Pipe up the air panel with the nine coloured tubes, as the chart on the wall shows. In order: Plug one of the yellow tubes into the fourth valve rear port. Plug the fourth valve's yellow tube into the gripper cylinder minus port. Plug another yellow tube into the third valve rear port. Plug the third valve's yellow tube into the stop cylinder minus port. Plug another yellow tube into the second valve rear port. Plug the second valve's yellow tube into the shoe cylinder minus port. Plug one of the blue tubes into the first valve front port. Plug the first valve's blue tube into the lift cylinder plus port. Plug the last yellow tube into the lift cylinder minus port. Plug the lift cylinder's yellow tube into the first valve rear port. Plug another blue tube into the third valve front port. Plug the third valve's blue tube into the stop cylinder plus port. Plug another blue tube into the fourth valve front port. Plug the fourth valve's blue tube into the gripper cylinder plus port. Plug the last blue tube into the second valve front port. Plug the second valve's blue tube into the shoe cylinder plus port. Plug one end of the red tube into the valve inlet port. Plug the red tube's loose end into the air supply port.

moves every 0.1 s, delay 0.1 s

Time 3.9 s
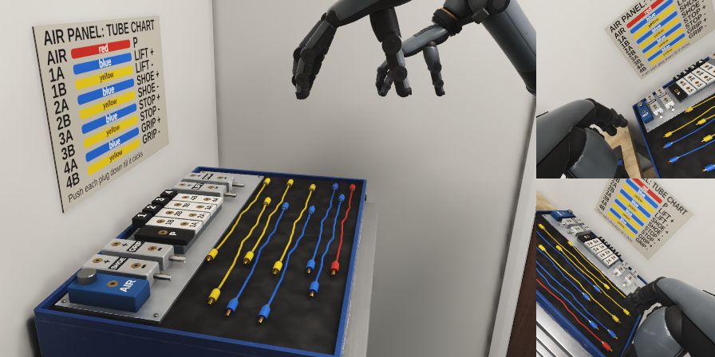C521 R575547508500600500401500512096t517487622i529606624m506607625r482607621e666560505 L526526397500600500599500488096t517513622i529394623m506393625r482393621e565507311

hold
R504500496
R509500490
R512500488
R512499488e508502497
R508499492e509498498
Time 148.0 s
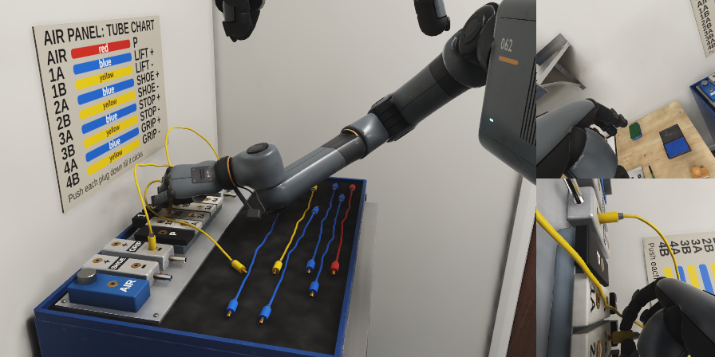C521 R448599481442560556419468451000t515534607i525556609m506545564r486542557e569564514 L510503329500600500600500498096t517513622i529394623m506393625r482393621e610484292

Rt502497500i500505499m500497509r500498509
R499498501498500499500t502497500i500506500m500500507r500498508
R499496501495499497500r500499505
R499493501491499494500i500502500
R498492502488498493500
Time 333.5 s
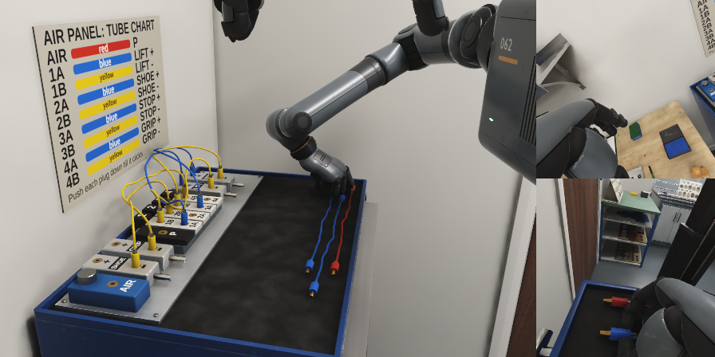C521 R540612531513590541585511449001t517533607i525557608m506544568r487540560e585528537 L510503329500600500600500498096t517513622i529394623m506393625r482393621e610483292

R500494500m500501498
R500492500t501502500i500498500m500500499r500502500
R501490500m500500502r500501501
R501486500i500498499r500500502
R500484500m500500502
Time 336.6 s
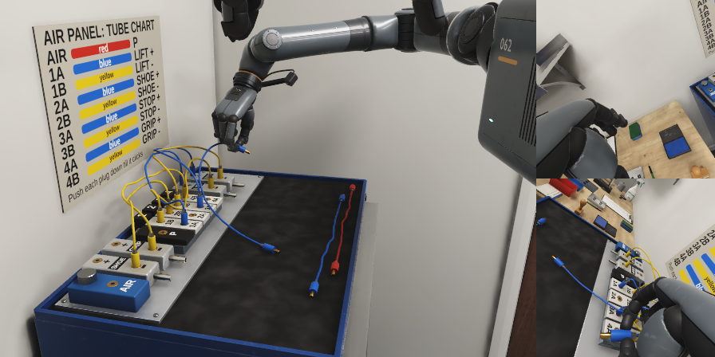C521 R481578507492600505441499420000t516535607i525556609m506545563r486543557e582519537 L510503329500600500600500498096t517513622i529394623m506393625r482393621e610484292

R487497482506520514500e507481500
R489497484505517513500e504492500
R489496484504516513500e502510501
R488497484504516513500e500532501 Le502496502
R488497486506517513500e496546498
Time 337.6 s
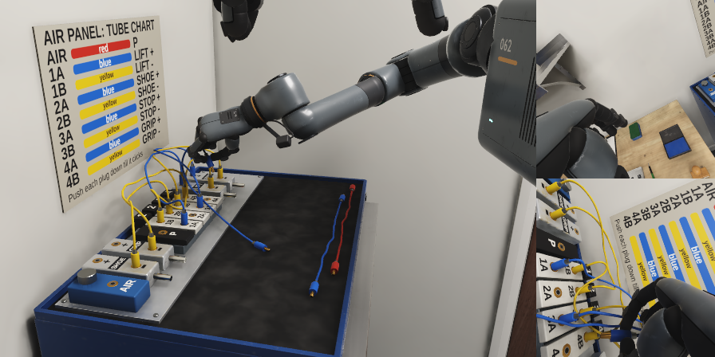C521 R467581497464582546408477468000t516535607i525556609m506545563r486543557e581542532 L510503329500600500600500498096t517513622i529394623m506393625r482393621e610483293

R499529503514512509500
R499523502511509507500t504508496
R500517501508506505500t502508496i499492496
R500509500505503502500
hold
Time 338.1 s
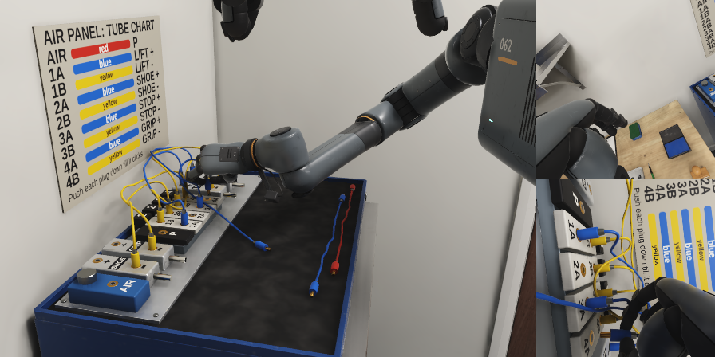C521 R466594499465562570407469481000t516535607i525556609m506545563r486543557e578559522 L510503329500600500600500498096t517513622i529394623m506393625r482393621e610483293

hold
R501501500500500500500
hold
hold
R499502501501501500500t503510496i499491495
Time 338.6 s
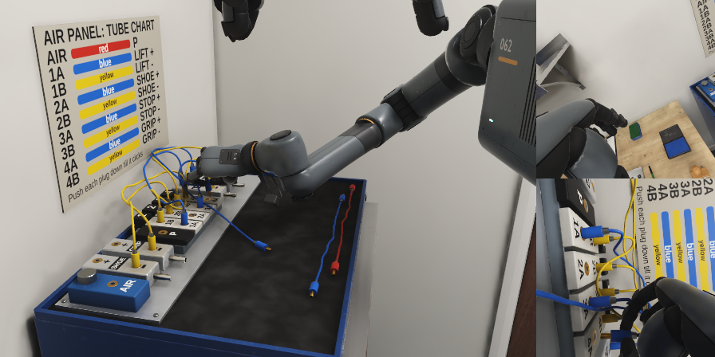C521 R466595499465561571407469482000t515535607i525556609m506545563r486543557e578560522 L510503329500600500600500498096t517513622i529394623m506393625r482393621e610483293

R497505502502501501500i499490495
R497506502t503509496i499491495
R498504502501500501500t503507497i500493497e498498501
R499503502t503506498i500494497
R499502502
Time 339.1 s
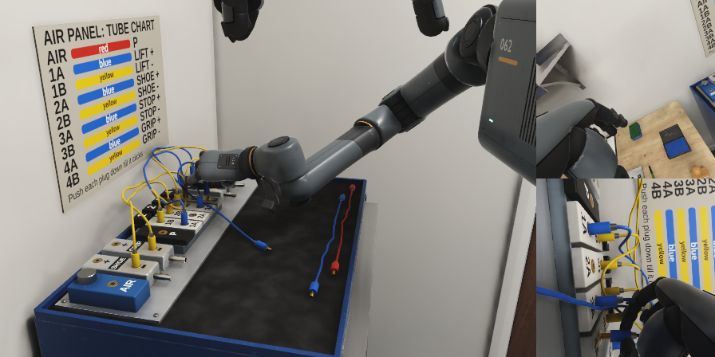C521 R465597500465559572407468482000t516535607i525556609m506545563r486543557e577561521 L510503329500600500600500498096t517513622i529394623m506393625r482393621e610483293

R499502502t502505498i500495498
R498502502t502506497i499494497
R498503503t502507497i499493497
Rt502508497i499492496
R500503500t503509496i499491495
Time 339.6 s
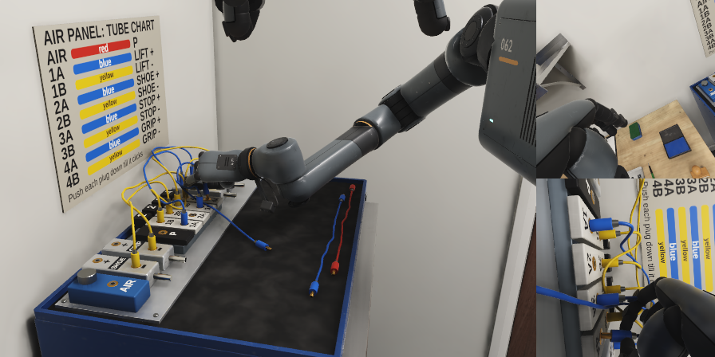C521 R464597501465559572407467482000t515535607i525556609m506545563r486543557e576560521 L510503329500600500600500498096t517513622i529394623m506393625r482393621e610483293

R502503498t503510496
R503503496i499490494
R503503495
R503504495
R503506495
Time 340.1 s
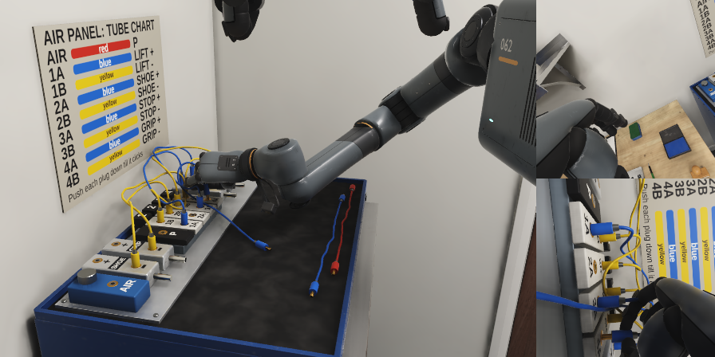C521 R465597500465559573407467482000t514535607i525556609m506545563r486543557e576561521 L510503329500600500600500498096t517513622i529394623m506393625r482393621e610483293

R502508497
R502509498
R501509499
hold
hold
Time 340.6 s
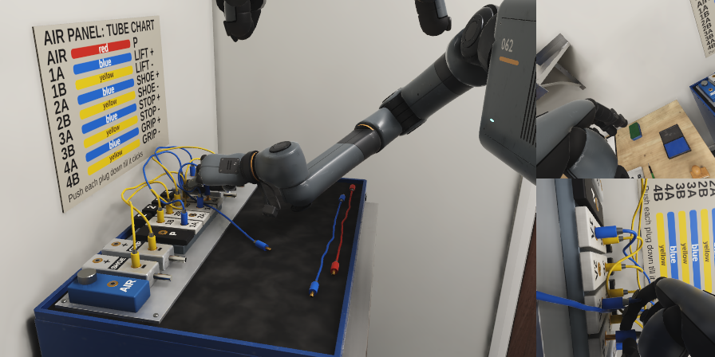C521 R466598499465559573407467482000t513536607i525556609m506545563r486543557e577562520 L510503329500600500600500498096t517513622i529394623m506393625r482393621e610483293

hold
R501503499
R501501500
R500498500
R500495500
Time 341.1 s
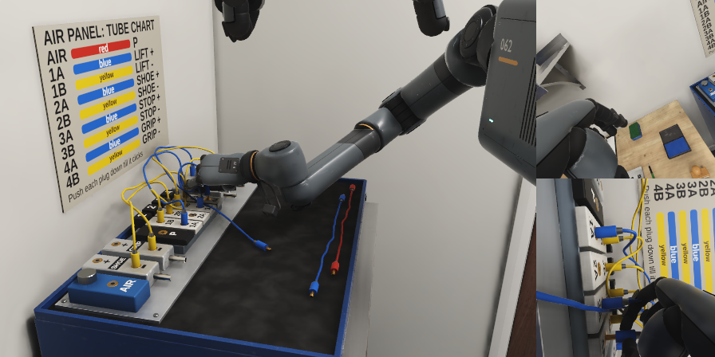C521 R466598499465559572407467482000t514535607i525556609m506545563r486543557e577562520 L510503329500600500600500498096t517513622i529394623m506393625r482393621e610483293

R500493500
R500493500i499491495
R500495500t504506498i499494497
Rt504504498i500495497
Rt504505498
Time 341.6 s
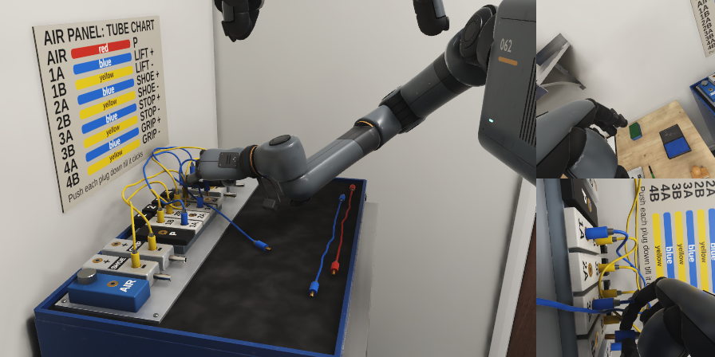C521 R466595499465559572407468482000t514535608i525556609m506545563r486543557e577561521 L510503329500600500600500498096t517513622i529394623m506393625r482393621e610483293

hold
hold
hold
R501501500502500499500
R501503500504500499500
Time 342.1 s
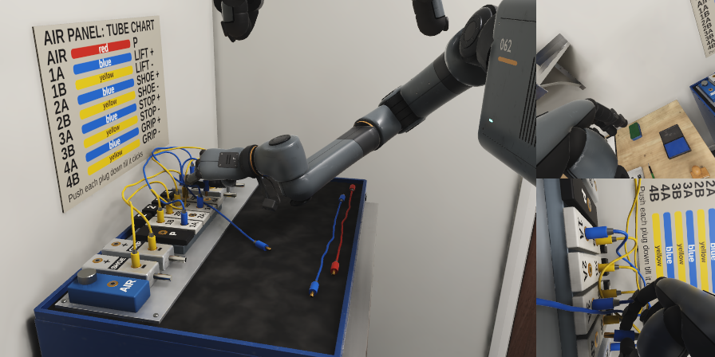C521 R466595499465559573407468482000t516535608i525556609m506545563r486543557e577561521 L510503329500600500600500498096t517513622i529394623m506393625r482393621e610483293

R501504500504500499500
R501503500503500499500
R501502500
R500502500
R500503500
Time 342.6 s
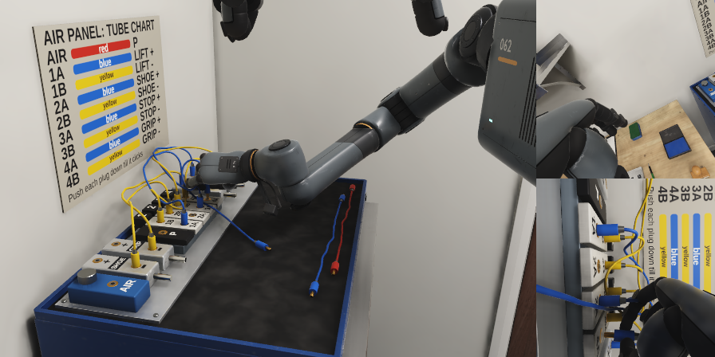C521 R466597499466556576407470480000t516535608i525556609m506545563r486543557e576561520 L510503329500600500600500498096t517513622i529394623m506393625r482393621e610483293

R500503501i499494497
R500503501t502507497i499493496
R500503501t502508497i499492496
R500503501t503509496i499491495
R500503501t503510496i499490495
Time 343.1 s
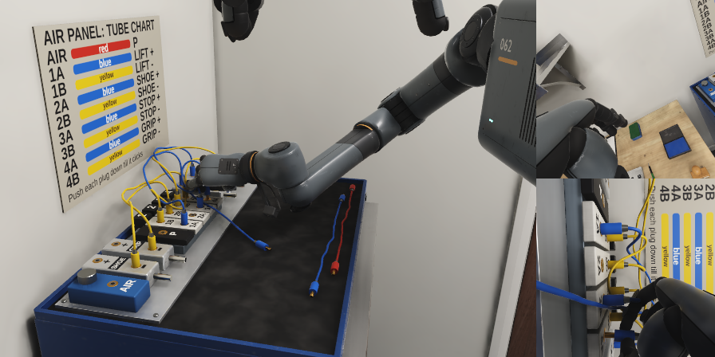C521 R466598499466556576407470480000t515535607i525556609m506545563r486543557e576562520 L510503329500600500600500498096t517513622i529394623m506393625r482393621e610483293

Rt503511495i499489494
R500503501
Rt504510495
hold
hold
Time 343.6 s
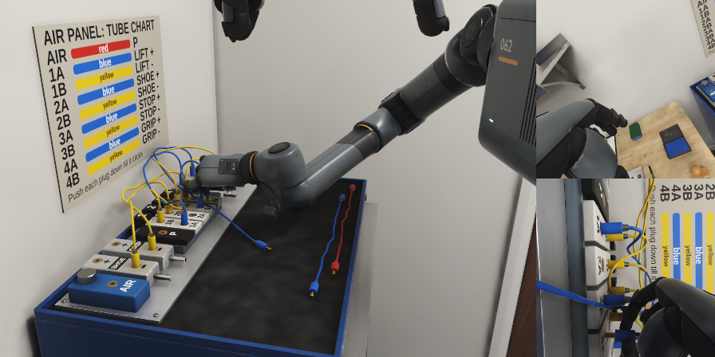C521 R466598500466556576407470480000t514536607i525556609m506545563r486543557e576562520 L510503329500600500600500498096t517513622i529394623m506393625r482393621e610483293

hold
R500502501
R499501501
R499501502
R499501502
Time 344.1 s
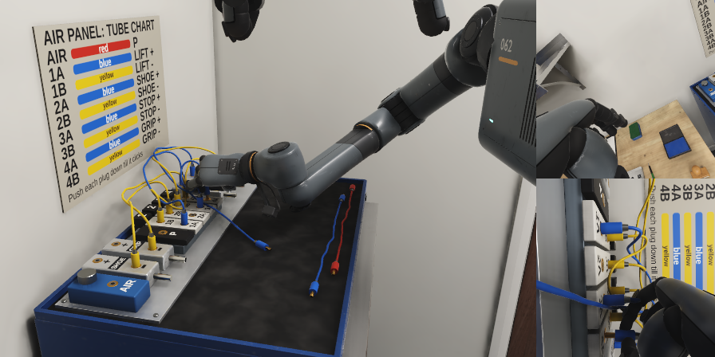C521 R465598500466556575407470480000t515535607i525556609m506545563r486543557e576562520 L510503329500600500600500498096t517513622i529394623m506393625r482393621e610483293

R499501502
R499502501
R499502501
hold
hold
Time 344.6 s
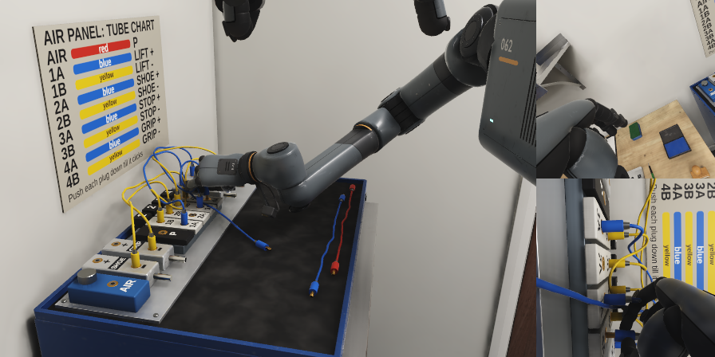C521 R465598500466556576407470480000t515535607i525556609m506545563r486543557e576562520 L510503329500600500600500498096t517513622i529394623m506393625r482393621e610483293

hold
R500502500499500500500t504511495i499489493
R501502499499499500500i499488493
R501503498t504512495
R502503496501500500500
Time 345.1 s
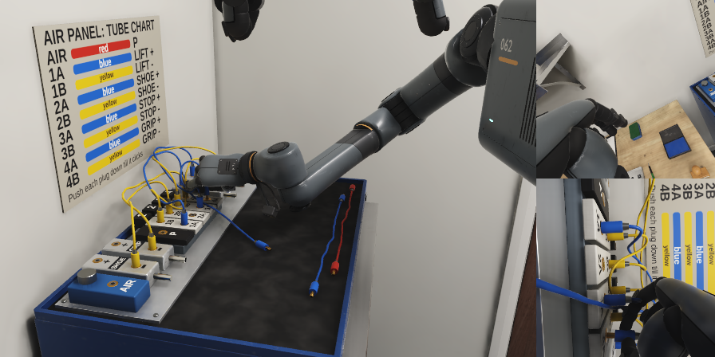C521 R465598500465557575407470480000t515535607i525556609m506545563r486543557e576562520 L510503329500600500600500498096t517513622i529394623m506393625r482393621e610483293

R503504495501501500500
R503505496
R502507497501500499500
R502508498
hold
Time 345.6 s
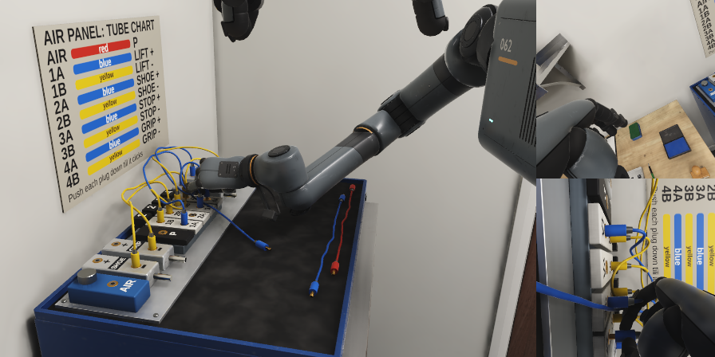C521 R466599499466555576407470481000t514536608i525556610m506545563r486543557e576563519 L510503329500600500600500498096t517513622i529394623m506393625r482393621e610483293

R502506499
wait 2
R501503499t505510495i499488493m500500501r500500501
R500501500t504504497i499495496m500499505r500498504
R500500500t503498499i500502498m500497508r500497507
R501500500t503495500i500505499m500499507r500499505
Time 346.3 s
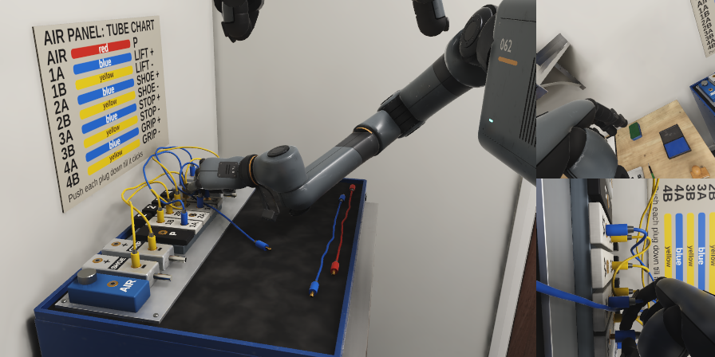C521 R466599499467556576407470481000t514536608i525556610m506545565r487542558e576563519 L510503329500600500600500498096t517513622i529394623m506393625r482393621e610483293

R501499500498499500500t503495500i500506499m500500506r500500507e500495504
R500497500495499499500m500501505r500500507
R499494501491499499500t500499500i500503500r500500507
R499493502489499499500r500500502
R499492503488499498500i500500501r500500499
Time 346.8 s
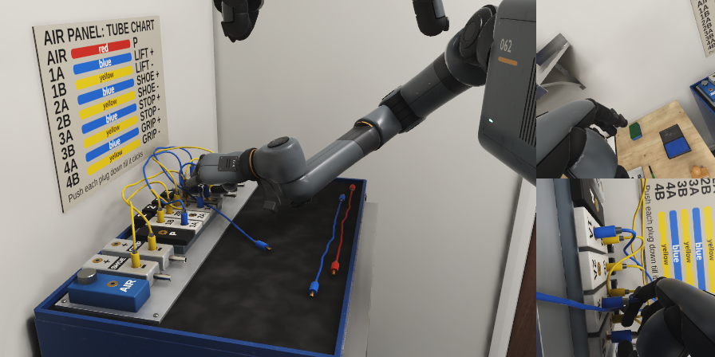C521 R466598499466564569406469482007t517530607i525563608m506544575r487540569e577561521 L510503329500600500600500498096t517513622i529394623m506393625r482393621e610483293

R500491503486499498500i500499500r500500498
R500491502487499498500i500498500
R500493501489499499500r500500499
R499495501492499499500
R499497502494499499500
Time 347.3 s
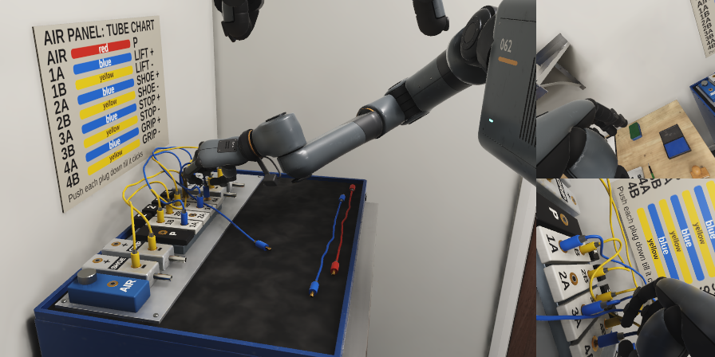C521 R465595499467578553406469487006t517531607i525562609m506544575r487541567e580557525 L510503329500600500600500498096t517513622i529394623m506393625r482393621e610483293

hold
R500499500
hold
hold
hold
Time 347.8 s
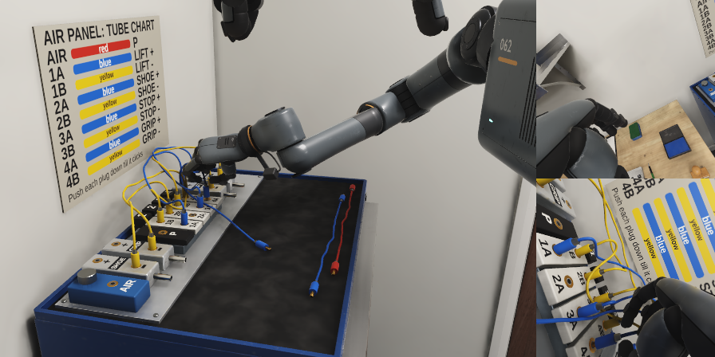C521 R465594499467581549406469488006t517531607i525562609m506544575r487541567e581556526 L510503329500600500600500498096t517513622i529394623m506393625r482393621e610483293

hold
R500502501t500504500i499495500
R499503502
R499503502
R500503500t500503500i499495500
Ri499495500
